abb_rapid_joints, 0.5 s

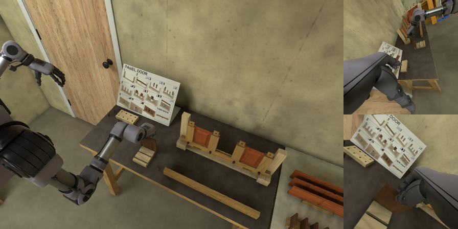R joints 3 -1 102 2 -62 -3, 520 -262 146, 10 0 -99, 99 5 10, 0, tips 14 39 124, 21 54 125, 5 54 125, -11 40 62, -27 37 56. L joints 22 41 107 -107 96 143, 440 260 374, 0 1 -100, -50 87 1, 96, tips 15 12 123, 26 -105 124, 5 -106 125, -16 -106 122, -40 -102 103. Torso joints 730. Base. Camera -71 -694 1141, 60 29 -74, 46 -89 2
T_ROB_R: MoveAbsJ [3.5,-0.6,101.6,1.6,-62.3,-3.1], vmax, fine, tool0;
T_ROB_R: g_MoveTo 0.0;
T_ROB_R: Set_thumb [14.5,39.1,123.9];
T_ROB_R: Set_index [21.0,53.9,125.4];
T_ROB_R: Set_middle [5.0,53.5,124.6];
T_ROB_R: Set_ring [-11.4,40.3,62.2];
T_ROB_R: Set_little [-27.1,37.4,56.2];
T_ROB_L: MoveAbsJ [21.5,41.0,107.1,-107.0,96.2,142.6], vmax, fine, tool0;
T_ROB_L: g_MoveTo 96.0;
T_ROB_L: Set_thumb [15.0,12.0,123.1];
T_ROB_L: Set_index [25.9,-105.4,124.4];
T_ROB_L: Set_middle [5.0,-106.2,125.3];
T_ROB_L: Set_ring [-16.1,-106.3,121.7];
T_ROB_L: Set_little [-39.7,-102.0,103.2];
Set_torso [730.0];
Set_base [0.0,0.0,0.0];

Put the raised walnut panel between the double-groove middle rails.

T_ROB_R: MoveAbsJ [5.1,1.5,108.0,3.1,-70.5,-2.2], vmax, fine, tool0;
T_ROB_R: Set_thumb [19.9,74.5,104.5];
T_ROB_R: Set_index [19.0,34.2,115.8];
T_ROB_R: Set_middle [5.0,37.9,115.2];
T_ROB_R: Set_ring [-11.4,40.8,58.0];
T_ROB_R: Set_little [-27.1,37.9,53.3];
